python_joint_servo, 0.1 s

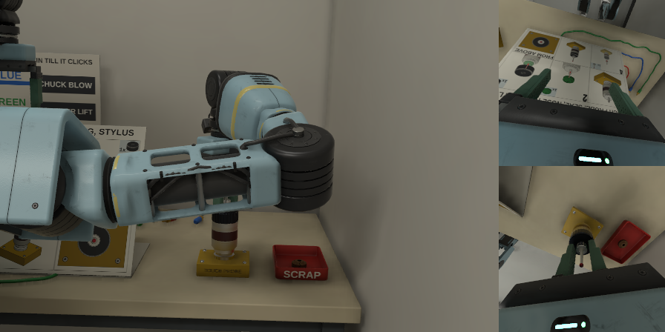R joints 3 96 45 112 103 -106 164, 384 -473 1042, 0 0 -100, 68 -73 -1, 26. L joints 154 2 -80 84 -54 102 -90, 360 -65 1196, 0 0 -100, 0 100 0, 110. Torso joints 390. Base. Camera -582 -514 1289, 98 0 -18, 0 -100 4
right.servo_j([0.050, 1.673, 0.779, 1.953, 1.793, -1.847, 2.862])
right.gripper.move(0.026)
left.servo_j([2.692, 0.027, -1.400, 1.465, -0.949, 1.786, -1.577])
left.gripper.move(0.110)
torso.move(0.390)
base.move(0.000, 0.000, 0.000)

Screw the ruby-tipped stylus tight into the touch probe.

right.servo_j([0.055, 1.675, 0.773, 1.954, 1.793, -1.846, 2.553])
